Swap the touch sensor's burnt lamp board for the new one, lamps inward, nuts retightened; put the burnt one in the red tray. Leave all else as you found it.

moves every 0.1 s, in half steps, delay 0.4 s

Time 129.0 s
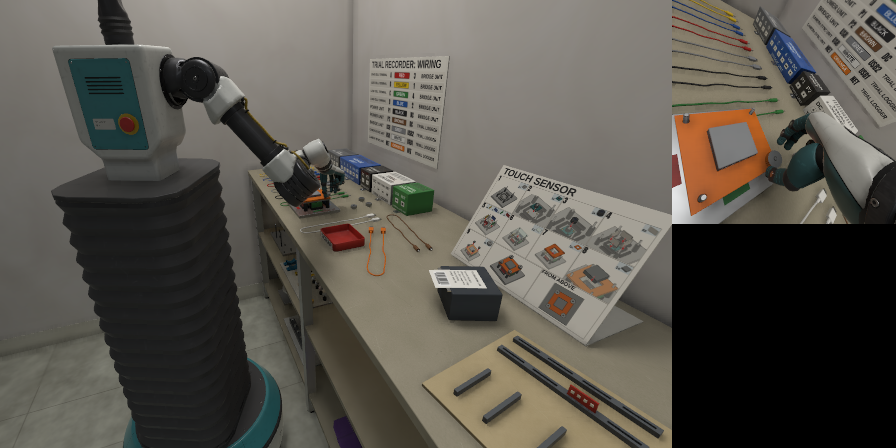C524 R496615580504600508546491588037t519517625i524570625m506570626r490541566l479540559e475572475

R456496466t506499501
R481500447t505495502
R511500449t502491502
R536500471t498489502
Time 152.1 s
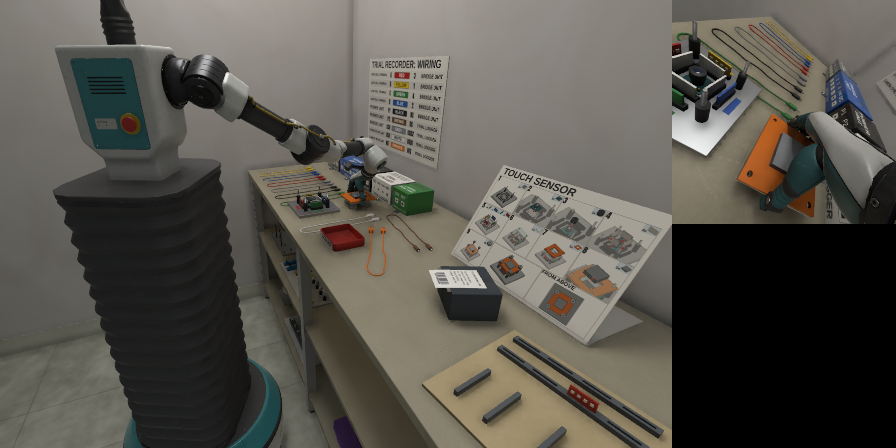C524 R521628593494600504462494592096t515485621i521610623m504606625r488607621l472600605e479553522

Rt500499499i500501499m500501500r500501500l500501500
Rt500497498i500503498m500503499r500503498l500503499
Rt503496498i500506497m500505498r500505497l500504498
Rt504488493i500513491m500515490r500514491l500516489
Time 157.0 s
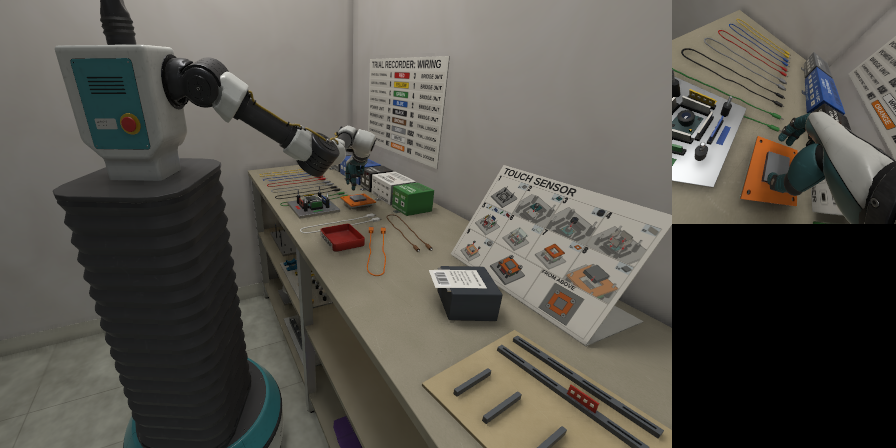C524 R514610591496600503489496599044t515515624i523574626m506575625r490540567l479539560e487558493

R447498489498538500500t500510500i500495500m500495500
R447498491498536500500t500501500m500499500
R449498491498536500500t501506498i500494498m500496498r500500498l500500499
R447498491498536500500t500505500i500499500m500498500r500500499l501500500
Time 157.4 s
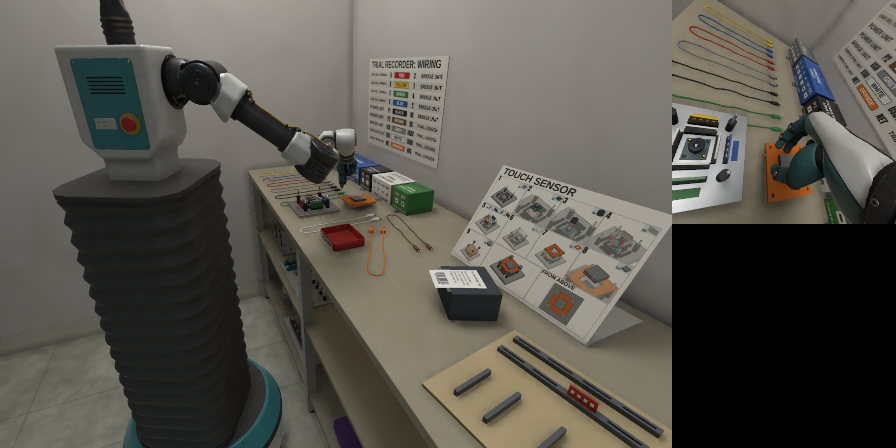C524 R505608589498600504511497599020t515526624i523560626m506562625r490540567l479539560e486560486

R449498489498536498500t501508498i499496499m500497499r500500499l500500499
R447498489498538500500t501514496i499494498m500495498r500500497l500500498
R449496491498538500500t500499500i500501500m500501500r500500501l500500501
R449496491498536500500t500503499i500499499m500498499r500501500l501500500
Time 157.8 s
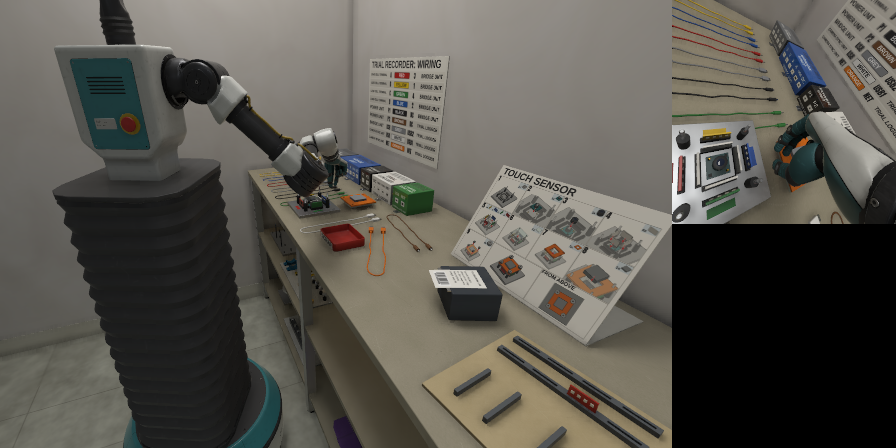C524 R495608587499600503536497593007t515533624i523555625m506557624r490540566l479539559e479568483

R449498491496536499500t499493502i501504501m500503502r500500499
R449498489496536499500t500500501i500499500m500500501r499500500l500500501
R447498491498536500500t501507498i499497499m500497499r500500498l500500498
R449498491498536500500t500499501i500502501m500502501r500500499l500500499
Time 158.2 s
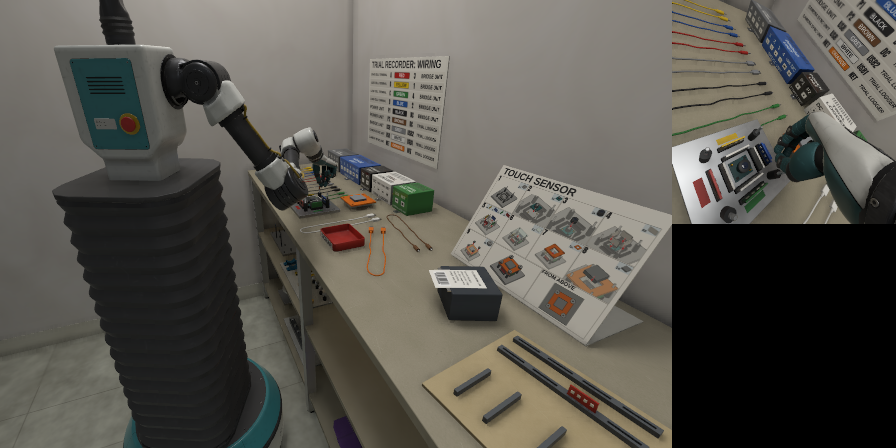C524 R485608585500600503559498581000t516541622i523554625m506555624r490540565l479539559e465579485

R449498489498536500500r500500502l500500501
R451500489496536499500r500500502
R457506492498532500500m500501500r500500502
R467514493498528500500
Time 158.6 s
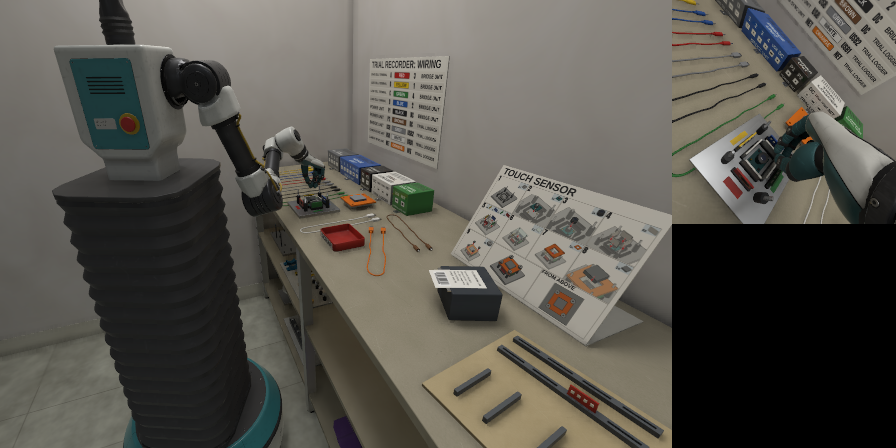C524 R474608582500600502579499561000t516542623i523554624m506554624r490540563l479539558e442589492

R480516495498518500500t500499500
R492518497
R498514500500502500500
R498512500
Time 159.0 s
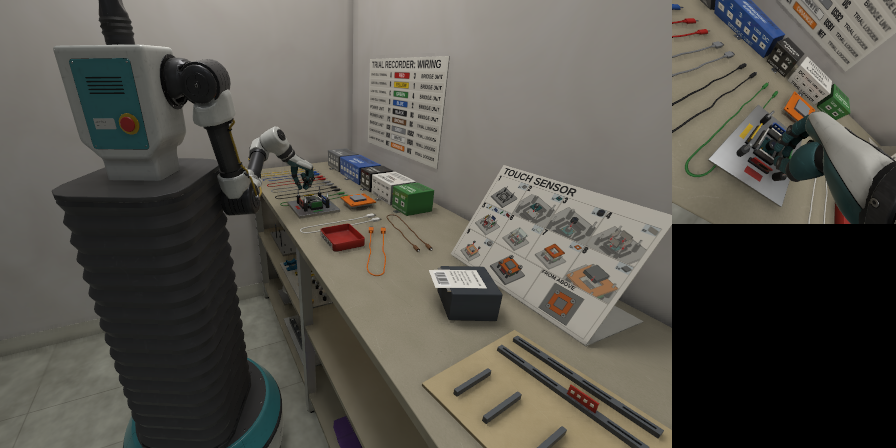C524 R466610581500600501591500542004t515537624i523557626m506557625r490540566l479539560e427591497

R498506500
hold
hold
hold
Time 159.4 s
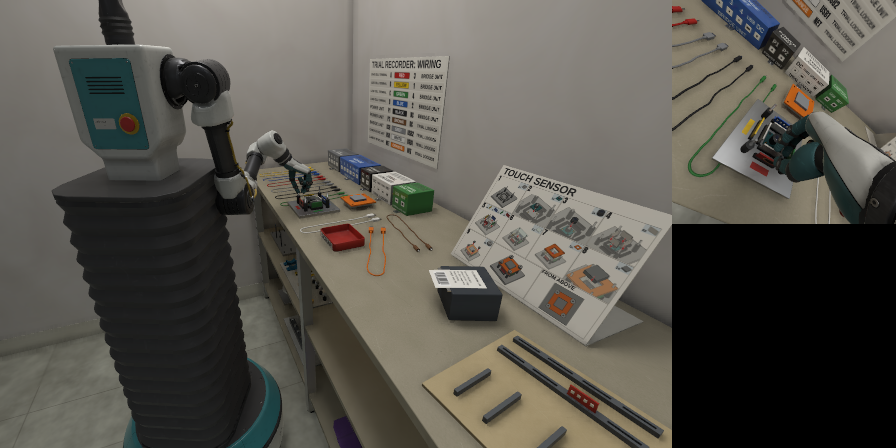C524 R465613580500600500593500538005t515537624i523557626m506557625r490540566l479539560e425591497

hold
hold
R500498502
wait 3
R498508500
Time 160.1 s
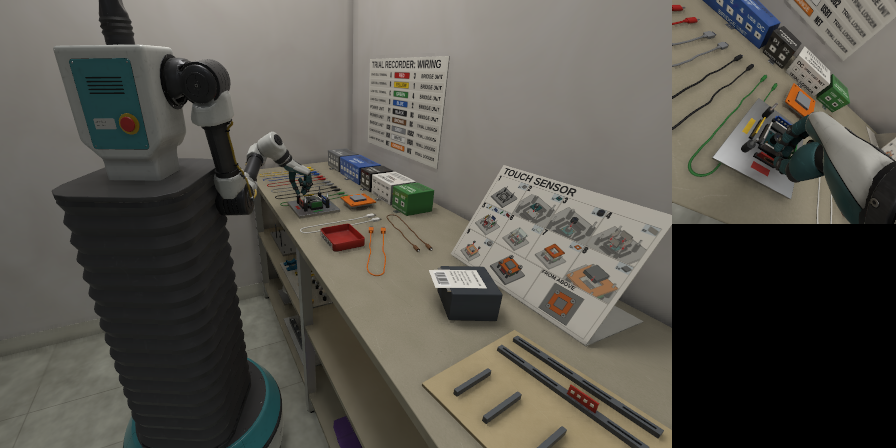C524 R465614580500600500592500538005t515537624i523557626m506557625r490540566l479539560e425591497

R498520498
R496526497
R496526497
R496522499
R498520500
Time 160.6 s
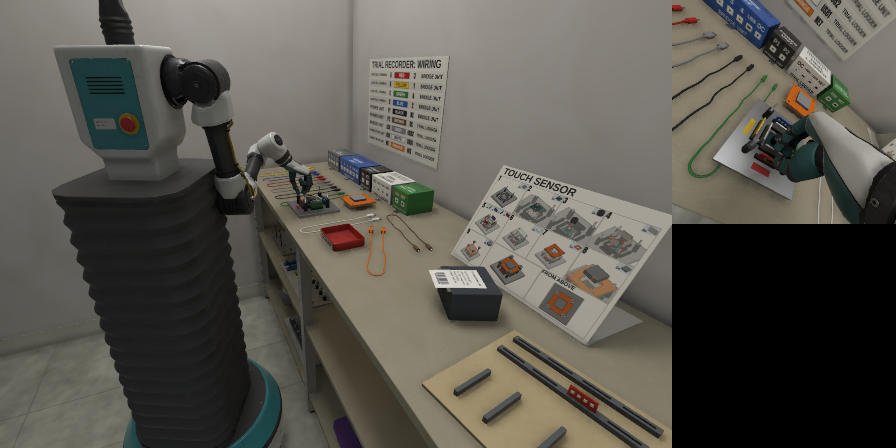C524 R465614581500600500592500538005t515537624i523557626m506557625r490540566l479539560e425591497

R498514500
R498510500
R498508500
hold
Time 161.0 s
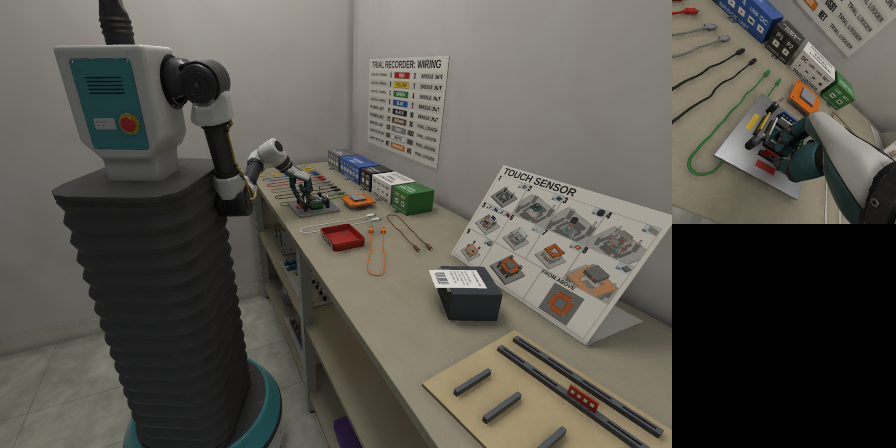C524 R465620580500600500592500538005t515537624i523557626m506557625r490540566l479539560e424591495

Rm500503502
Rt500505500i500494500
hold
Rt500503500i500494499
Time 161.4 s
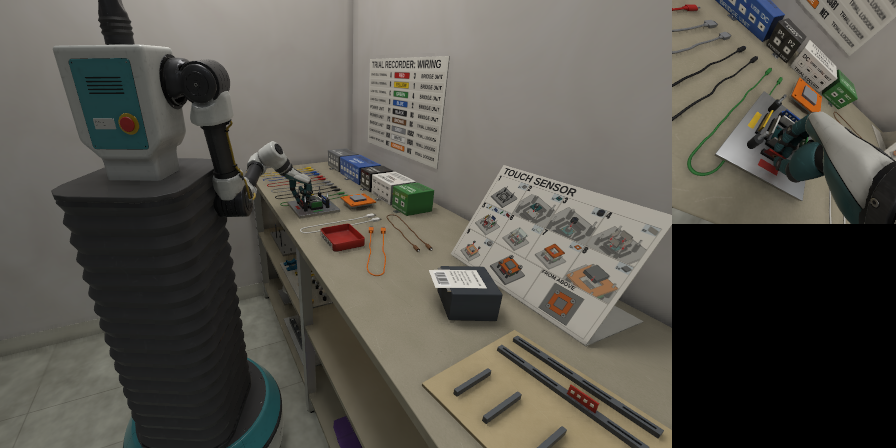C524 R465622580501600500592499538004t515537624i523557626m506554624r490540566l479539560e424591494

Rt501504498i499497498m500499500
Rt501510496i499496497m500497499r500500497l500500498
Rt502514494i498494497m500496498l501500497
Rr500500497
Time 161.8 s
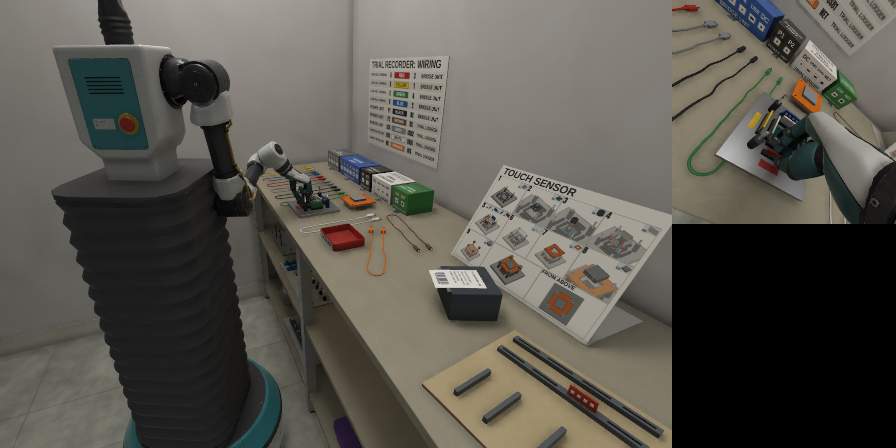C524 R465622581501600500592499538001t515538625i524554626m506554624r490540566l479539560e424591494

Rt501513495r500500497l501501497
Rr500500497
Rr500500497l500500498
Rr500500497l500500498
